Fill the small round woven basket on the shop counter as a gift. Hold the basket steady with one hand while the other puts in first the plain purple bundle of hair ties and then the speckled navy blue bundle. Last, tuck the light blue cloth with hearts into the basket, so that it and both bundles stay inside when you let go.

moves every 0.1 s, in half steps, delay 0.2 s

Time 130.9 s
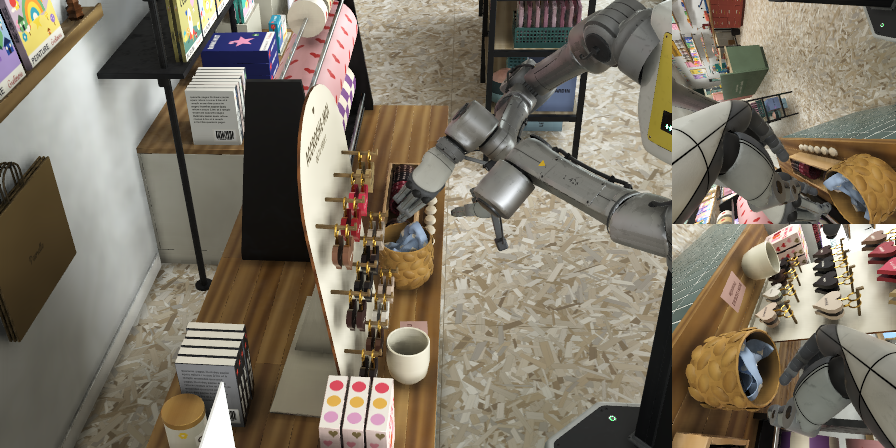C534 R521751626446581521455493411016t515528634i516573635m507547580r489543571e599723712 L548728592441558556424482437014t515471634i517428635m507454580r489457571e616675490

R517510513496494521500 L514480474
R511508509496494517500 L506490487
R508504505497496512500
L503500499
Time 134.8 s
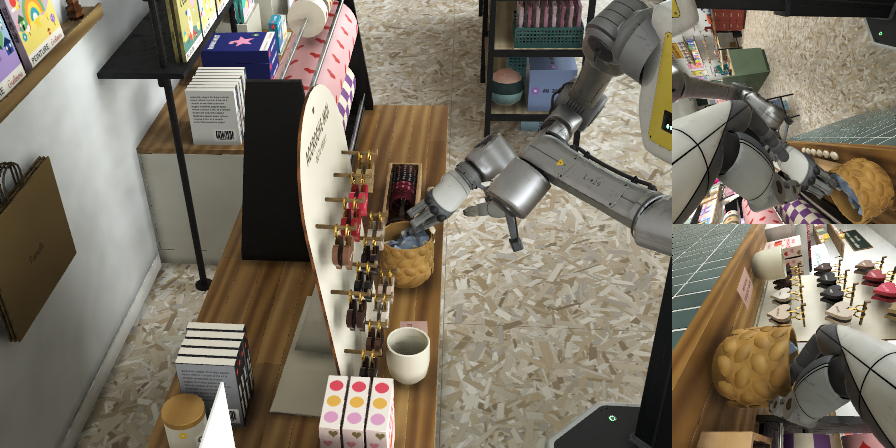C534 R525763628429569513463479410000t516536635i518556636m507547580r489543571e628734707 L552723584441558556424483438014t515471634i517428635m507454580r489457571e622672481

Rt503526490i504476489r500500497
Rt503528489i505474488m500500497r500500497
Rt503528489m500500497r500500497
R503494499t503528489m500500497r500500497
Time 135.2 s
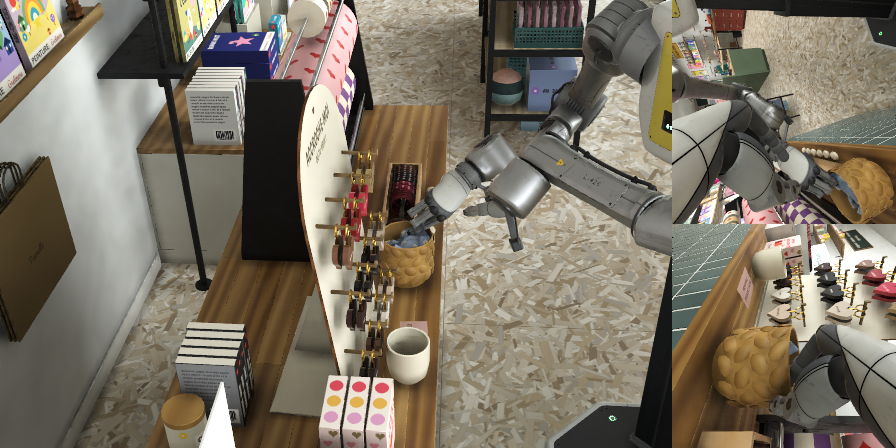C534 R525764628429569513462479410000t516538634i518555635m507547576r489543569e628734707 L552723584441558556424483438014t515471634i517428635m507454580r489457571e622672481

R503486499500502500500t504530489i505474487m500500497r500501497
R503478499t504530488m500500497r500501497
R503474499t504531488m500500497r500501497
R501470498t504530488m500500497r500501497
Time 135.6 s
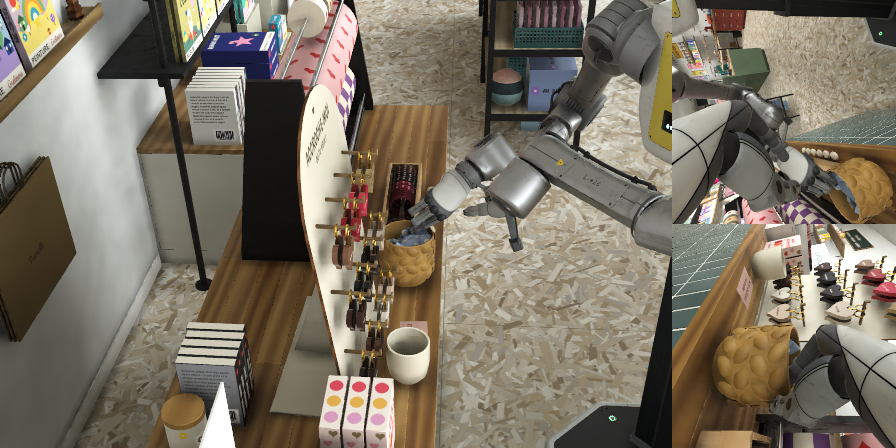C534 R525763628429569514462479410000t516537635i518554635m507547573r489544565e628734707 L552723584441558556424483438014t515471634i517428635m507454580r489457571e622672481

R500464500t504530488m500501497
R499464502t504530488r500501499
R500466500t504530488m500501499r500501499
R500476500t504530488
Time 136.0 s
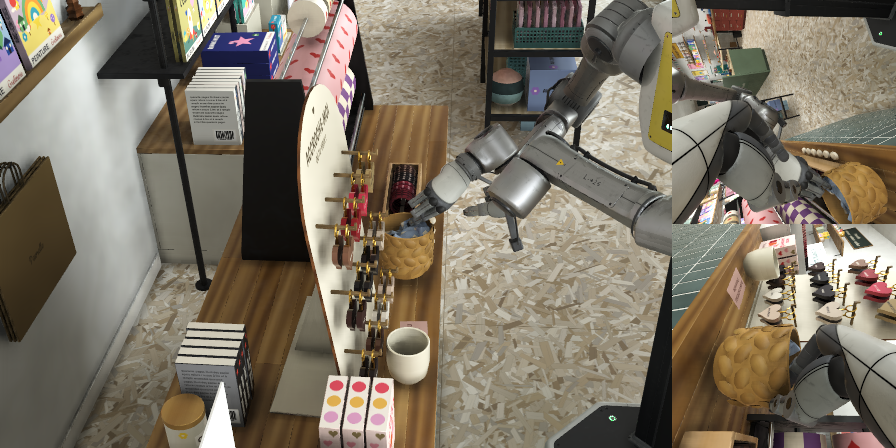C534 R524757628429569514462479410000t516537635i518554635m507548569r489545561e625732709 L552723584441558556424483438014t515471634i517428635m507454580r489457571e622672481

R501486498t504530488
Rt504530488
Rt504530488
Rt504530488
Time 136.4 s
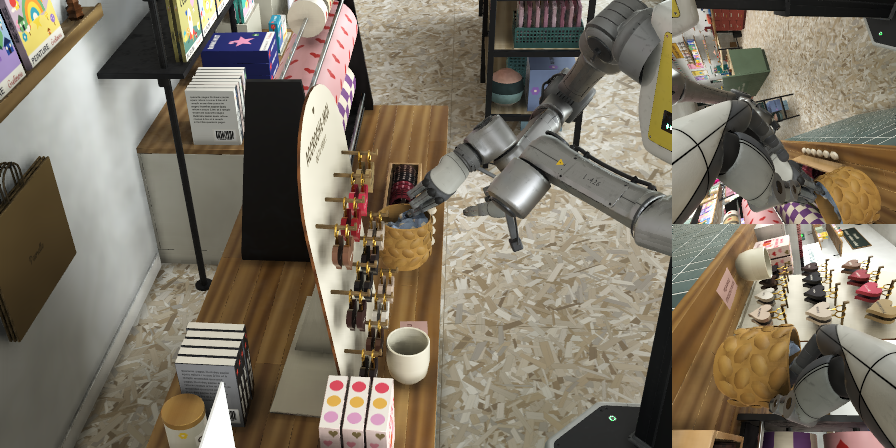C534 R524752628429569514462479410000t516537635i518554635m507548568r489546560e622730711 L552723584441558556424483438014t515471634i517428635m507454580r489457571e622672481

R504498500t504530488
Rt504530488
Rt504530488
R496498500t504530488
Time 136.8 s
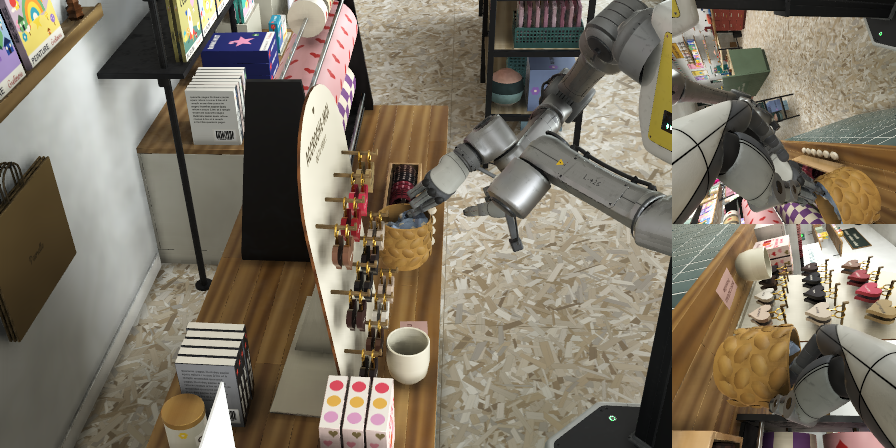C534 R524752628429569514462479410000t516537635i518554635m507548568r489546560e622730711 L552723584441558556424483438014t515471634i517428635m507454580r489457571e622672481

R477498499500504500500t504530488
R456498498500506500500t504530488
R438498496501508498500t504530488
R429496495501510498500t504530488
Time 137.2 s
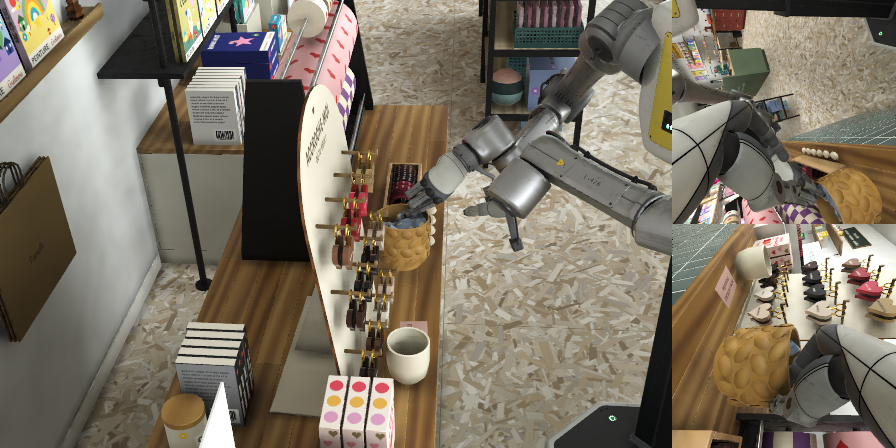C534 R522753628430569515461480410000t516537635i518554635m507548568r489546560e620730711 L552723584441558556424483438014t515471634i517428635m507454580r489457571e622672481

R428496490503510499500t504530488
R434496484502508501500t504530488
R439496480502508501500t504530488
R443494478501508498500t504530488
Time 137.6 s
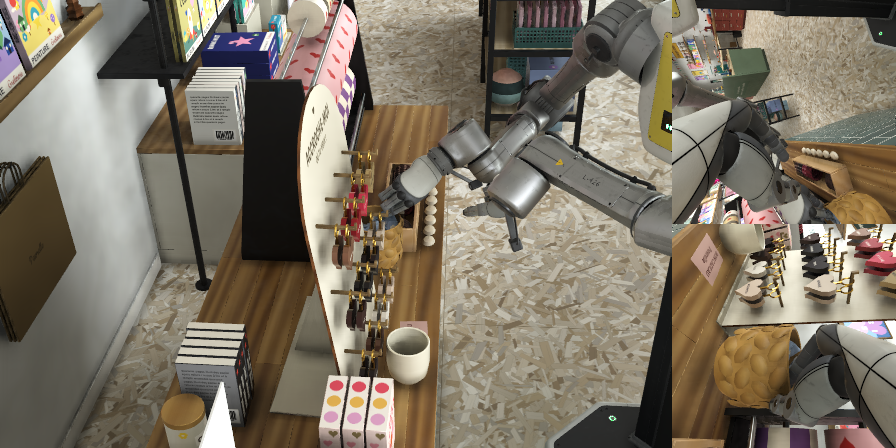C534 R505753627432570521454482413000t516537635i518554635m507548568r489546560e604733704 L552723584441558556424483438014t515471634i517428635m507454580r489457571e622672481

R444494476501506498500t504530488
R441496477500506500500t504530488
R440498479499506502500t504530488
R440496479499506502500t504530488
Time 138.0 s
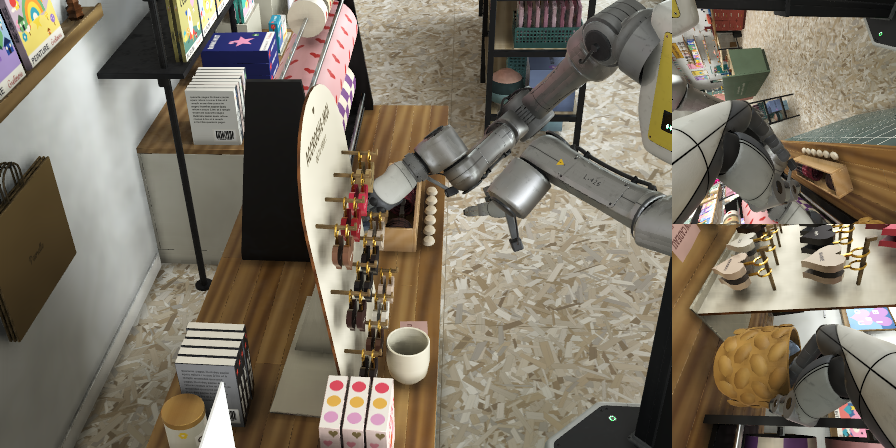C534 R494753623433570525450483415000t516537635i518554635m507548568r489546560e594735698 L552723584441558556424483438014t515471634i517428635m507454580r489457571e622672481

R437494479499506502500t504530488
R435494480499508502500t504530488
R431496482498508503500t504530488
R430498484495508504500t504530488
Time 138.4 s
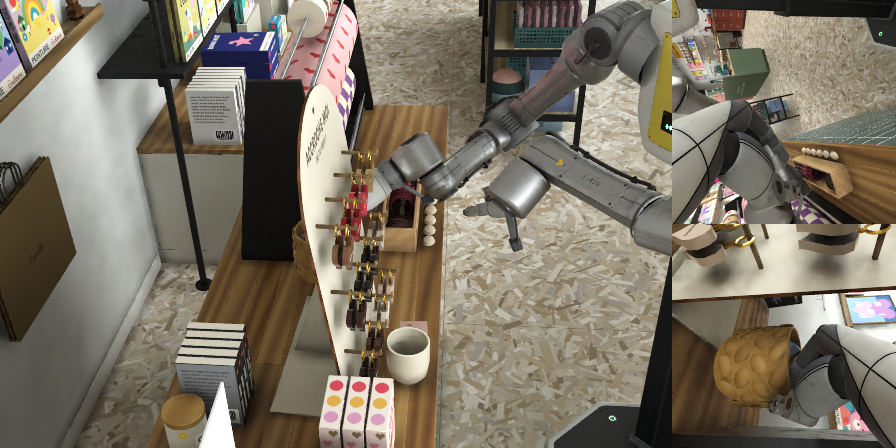C534 R481753619434570528446483417000t516537635i518554635m507548568r489546560e584736690 L552723584441558556424483438014t515471634i517428635m507454580r489457571e622672481

R429498488495508504500t504530488
R431500494498510503500t504530488
R436506497499508502500t504530488
R446512499499506502500t504530488
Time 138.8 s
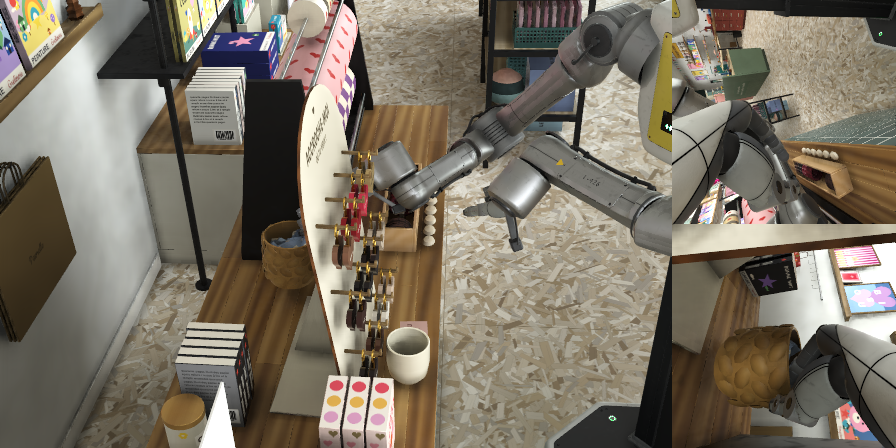C534 R465753616435570530442480421000t516537635i518554635m507548568r489546560e575736679 L552723584441558556424483438014t515471634i517428635m507454580r489457571e622672481

R464520501499504502500t504530488
R480526502t504530488
R494526501t504530488
R500524500t504530488
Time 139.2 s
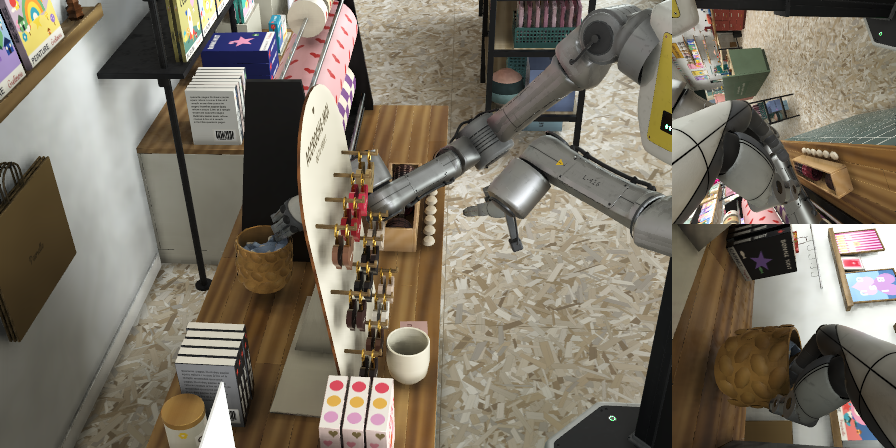C534 R453756616437570533438480424000t516537635i518553635m507548568r489546560e569736671 L552723584441558556424483438014t515471634i517428635m507454580r489457571e622672481

R503522499t504530488
R503516499t504530488
Rt504530488
R504500500t504530488
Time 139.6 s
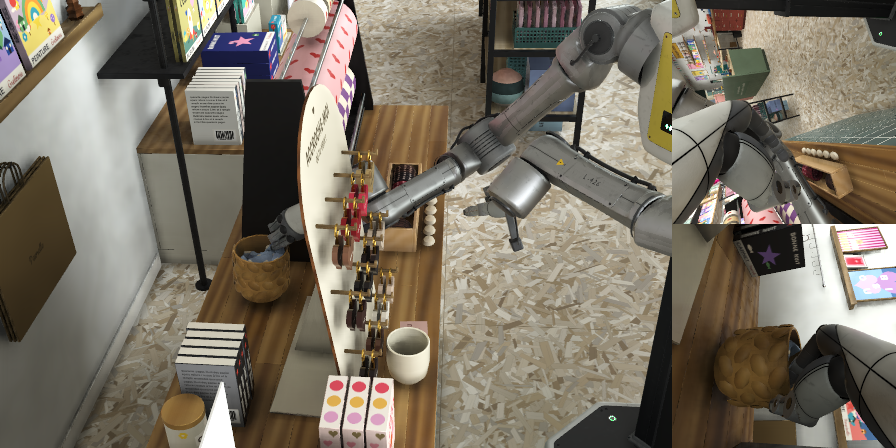C534 R452763616437570533438479424000t516537635i518553635m507548568r489546560e570738669 L552723584441558556424483438014t515471634i517428635m507454580r489457571e622672481

Rt504530488
Rt504530488
R503496499t504530488
Rt504530488
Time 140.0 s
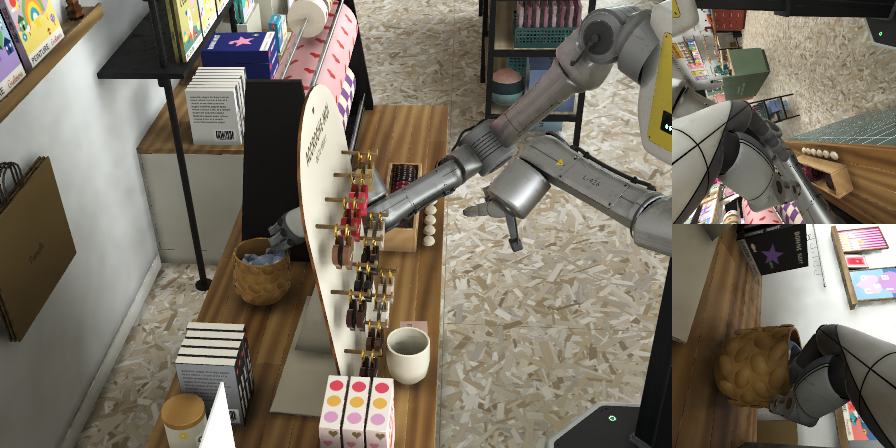C534 R452764616436570533438479424000t516537635i518553635m507548568r489546560e570738669 L552723584441558556424483438014t515471634i517428635m507454580r489457571e622672481

Rt504530488
Rt504530488
Rt504530488
Rt504530488
Rt504530488
Rt504530488
Rt504530488
Rt504530488
Rt504530488
Rt504530488
Rt504530488
Rt504530488
Rt504530488
Rt504530488
Rt504530488
Rt504530488
Rt504530488
Rt504530488
Rt504530488
Rt504530488
Rt504530488
Rt504530488
Rt504529489i505476488
Rt502518493i502488494m500499504r500499503
Rt500501498i499510501m500499506r500499507
Rt499491499i498521501m500498509r500499508
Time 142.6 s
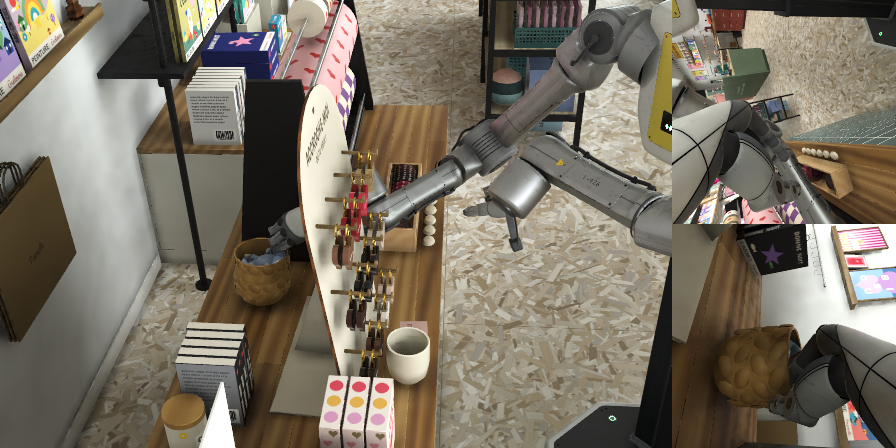C534 R452764616436570533438479424000t516537635i518554635m507548568r489546560e570738668 L552723584441558556424483438014t515471634i517428635m507454580r489457571e622672481

Rt498489500i498518499m500500507r500499506
Rt498490501m500500506r500499505
Rt500497501i500503500m500500502r500499503
Rm500500502
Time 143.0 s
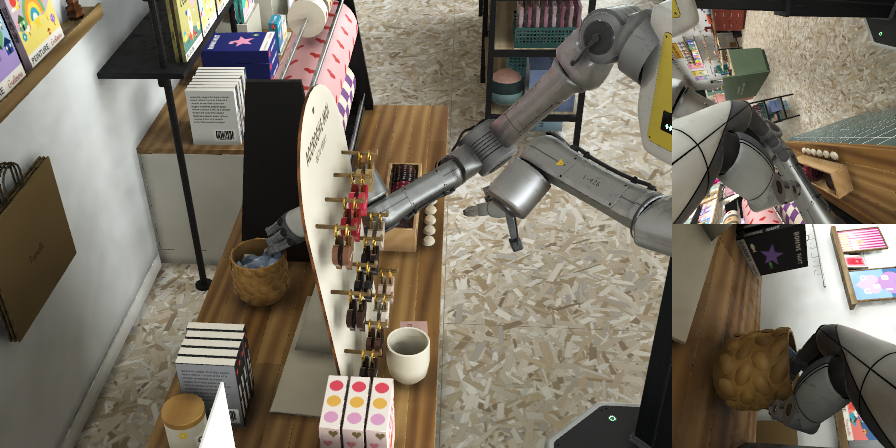C534 R452763616436570533438479424014t515529634i516573635m507547578r489544569e570738668 L552723584441558556424483438014t515471634i517428635m507454580r489457571e622672481

Rt500501500i500499501
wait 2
R504494500
R504488500
R503478502
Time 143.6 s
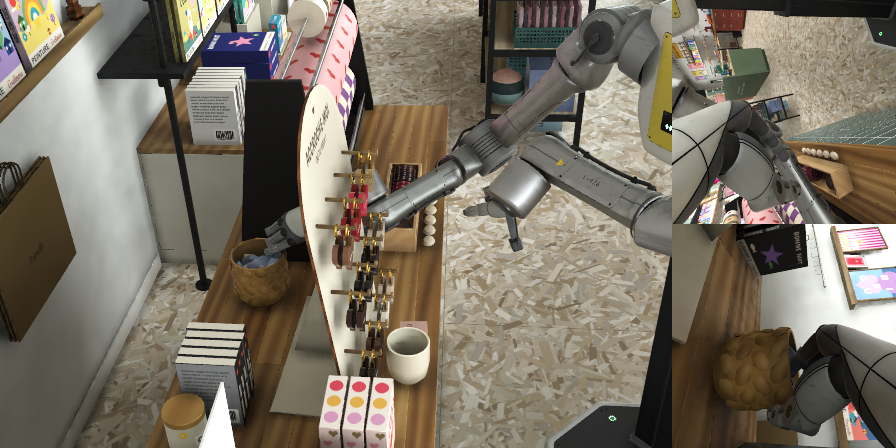C534 R452763616436570533438479424016t515528634i516574636m507547580r489544571e570738669 L552723584441558556424483438014t515471634i517428635m507454580r489457571e622672481

R503468502
R503460499
R503458499
R503460499
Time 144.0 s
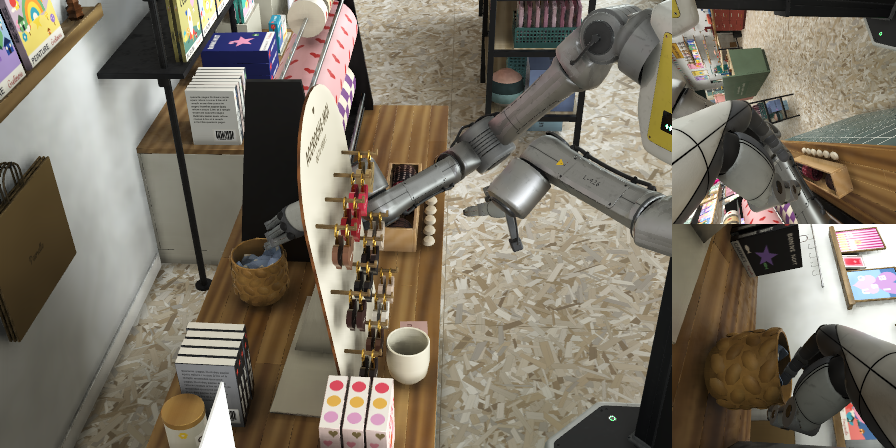C534 R452758616436570533438479424016t515528634i516574636m507547580r489544571e569736670 L552723584441558556424483438014t515471634i517428635m507454580r489457571e622672481

R503468499
R503480499
hold
hold
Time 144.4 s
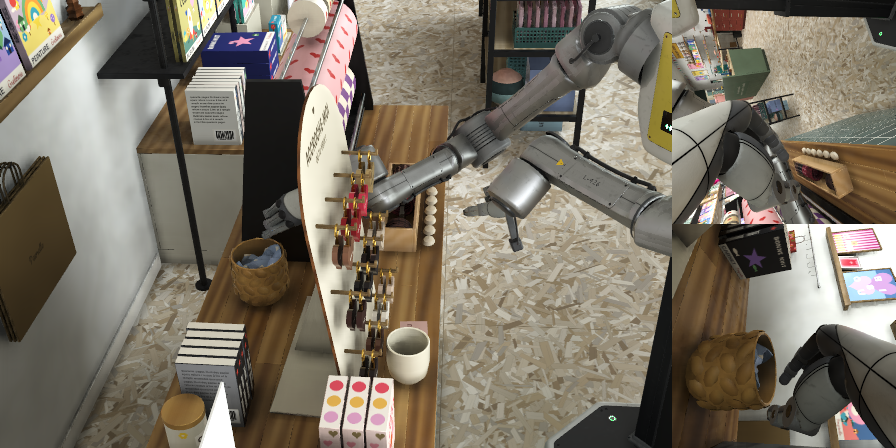C534 R452752616436570533438479424016t515528634i516574636m507547580r489544571e567734672 L552723584441558556424483438014t515471634i517428635m507454580r489457571e622672481

R523490493i500499500
R542486486500498500500t500497500i500502500e511502512
R550490482500496500500t499493500i500506500
R544498478502494501500t499490500i500509500
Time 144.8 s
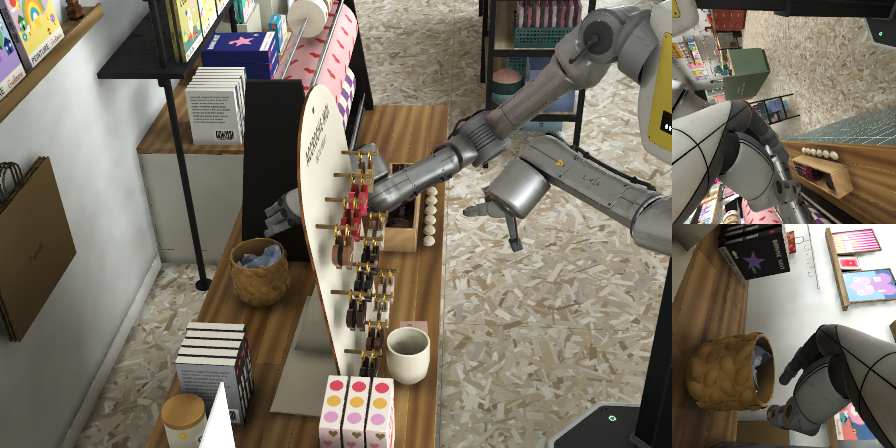C534 R454751615436570533438479424016t515528634i516574636m507547580r489544571e567734672 L552723584441558556424483438014t515471634i517428635m507454580r489457571e622672481

R537514483t499492500i500508500
R526524488
R510526495
R496522500
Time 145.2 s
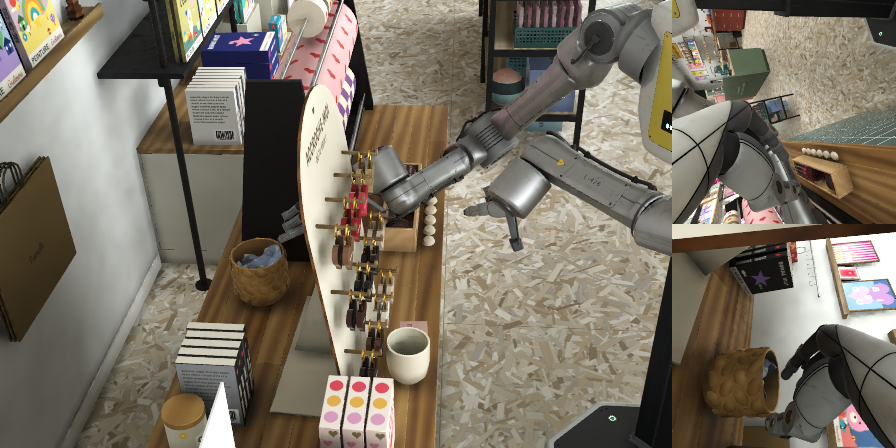C534 R462753612435569531440479422031t513518634i516583636m507547581r489544571e571736674 L552723584441558556424483438014t515471634i517428635m507454580r489457571e622672481

R479516503498498499500
R468512506500496500500
R463514505500496500500
R468522506499496502500
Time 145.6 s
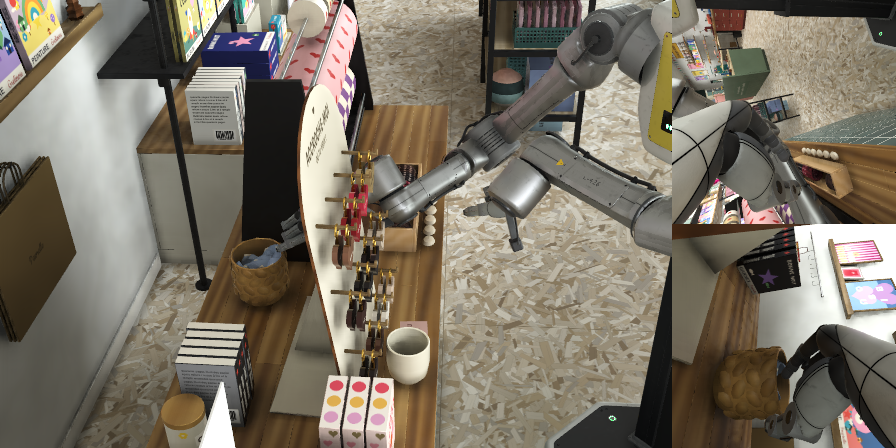C534 R459758612435570531441480422032t513517634i516584636m507547581r489544571e571737673 L552723584441558556424483438014t515471634i517428635m507454580r489457571e622672481

R478522505
R486518503500498500500
R494512501
R499506502
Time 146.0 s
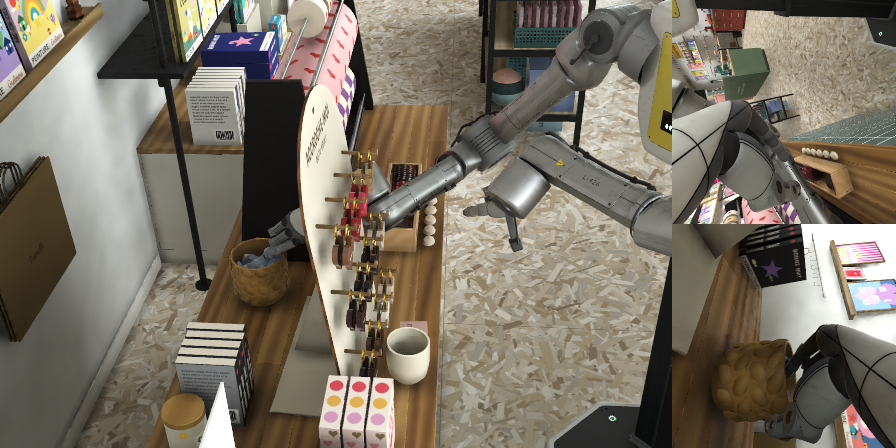C534 R453762613434569529443479421032t513517634i516584636m507547581r489544571e569737671 L552723584441558556424483438014t515471634i517428635m507454580r489457571e622672481

R502490504499502502500
R504472505499504502500
R509456508500506500500
R511448512500508500500
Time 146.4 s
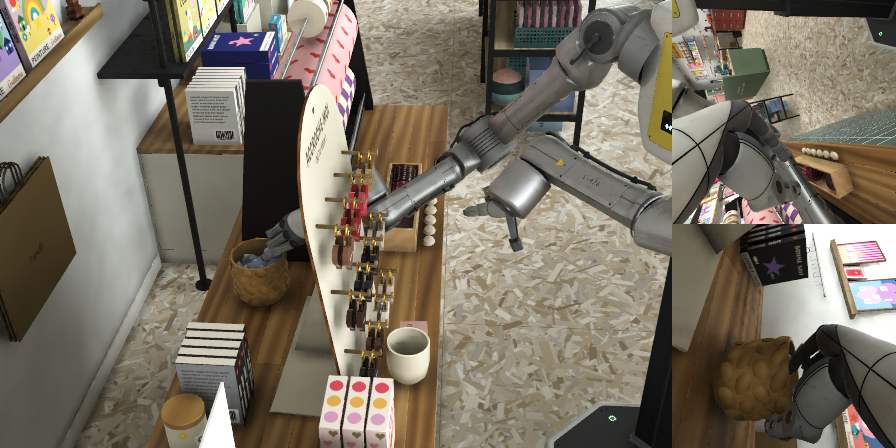C534 R452762613434569529442479421032t513517634i516584636m507547581r489544571e569737670 L552723584441558556424483438014t515471634i517428635m507454580r489457571e622672481

R511450512500508500500
R511460509500506500500
R507476504
hold
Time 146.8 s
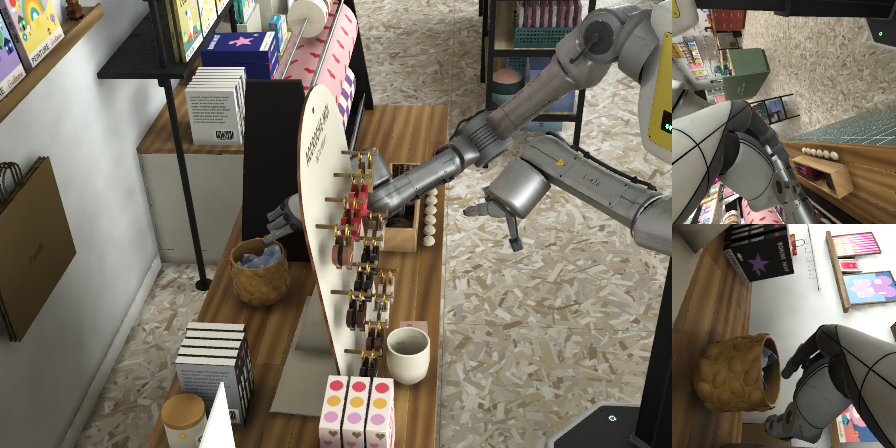C534 R454753616436570533438479424032t513517634i516584636m507547581r489544571e568735673 L552723584441558556424483438014t515471634i517428635m507454580r489457571e622672481

R503496499
hold
R507496500t501504500i500497500
R521496497502498501500t501507500i500494500
R541494495502496501500i500493500
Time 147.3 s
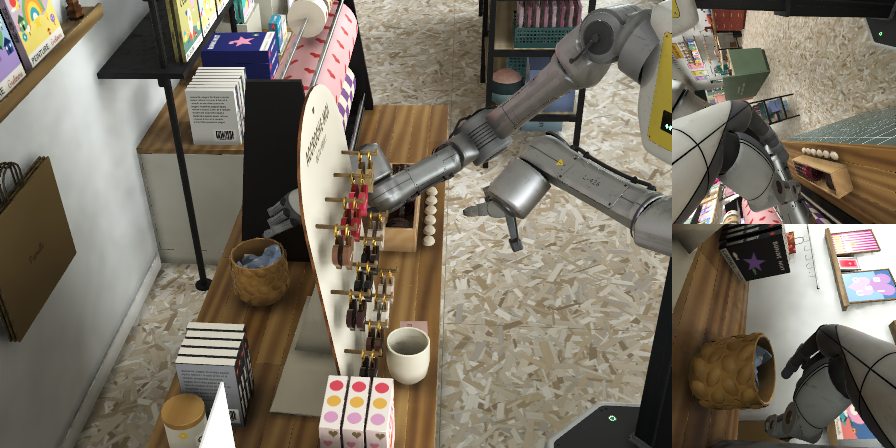C534 R454752616436570533438479424032t513518634i516584636m507547581r489544571e568734674 L552723584441558556424483438014t515471634i517428635m507454580r489457571e622672481

R563496497502494501500t501505500i500494500
R582496505503492499500t500503499i500494499m500500499
R595498511504490498500t501512498i501487497m500500497r500500498
R601498517505488496500t500499500i500499500m499500500r500499500
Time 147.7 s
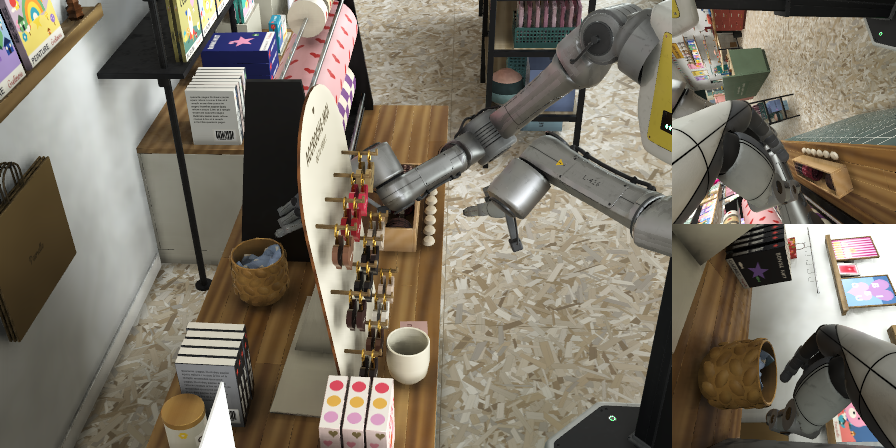C534 R463751616435569532441479422021t514525634i517576636m507547581r489544571e575736679 L552723584441558556424483438014t515471634i517428635m507454580r489457571e622672481

R602498522504488498500t499498501m500500501r500500501
R602494529501490498500i499506501r500500501
R603492535501490498500t500499500
R606488539500490500500
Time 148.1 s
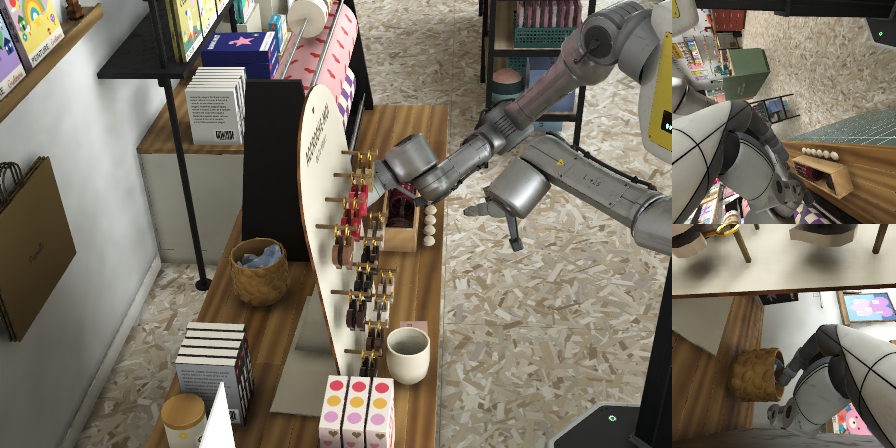C534 R484751619433569528447482417017t515527634i517574636m507547580r489543571e588736692 L552723584441558556424483438014t515471634i517428635m507454580r489457571e622672481

R606486539497490501500e579474569
R603482535497490501500e580470565
R588482525497490501500e568472550
R570484516500492500500e556480535
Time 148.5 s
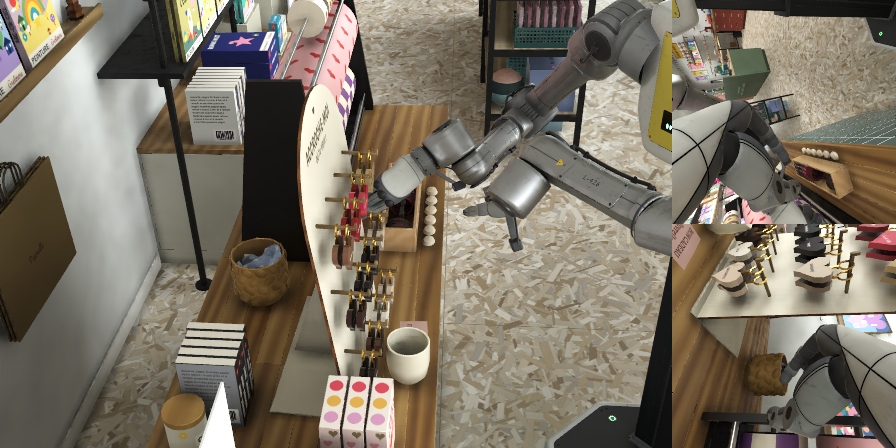C534 R502749626431569523453481414018t515526634i516575635m507547580r489543571e601733703 L552723584441558556424483438014t515471634i517428635m507454580r489457571e622672481

R541490510500494500500e529488518
R517496504500498500500e509494508
hold
hold
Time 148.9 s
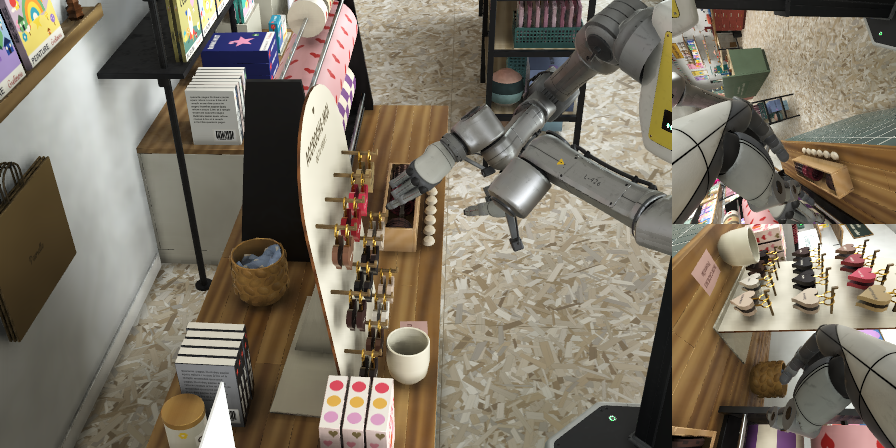C534 R517746630430569518458480411018t515526634i516575635m507547580r489543571e613728712 L552723584441558556424483438014t515471634i517428635m507454580r489457571e622673481

hold
hold
R506498499
hold
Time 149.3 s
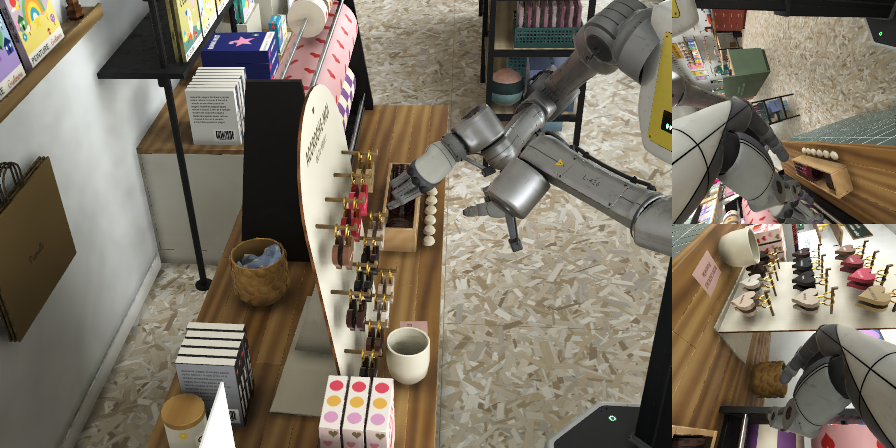C534 R516746630430569518458480411018t515526634i516575635m507547580r489543571e613728712 L552723584441558556424483438014t515471634i517428635m507454580r489457571e622672481

hold
hold
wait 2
R504498500
hold
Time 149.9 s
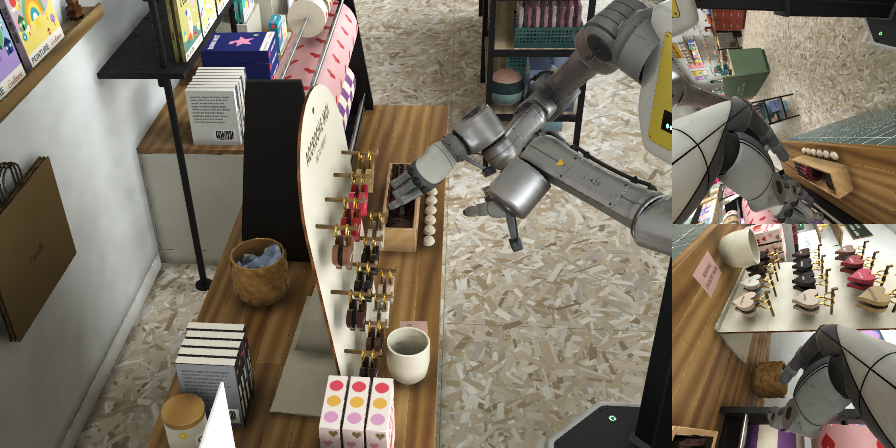C534 R517746630430569518458480411018t515526634i516575635m507547580r489543571e613728711 L552723584441558556424483438014t515471634i517428635m507454580r489457571e622672481

hold
hold
hold
hold
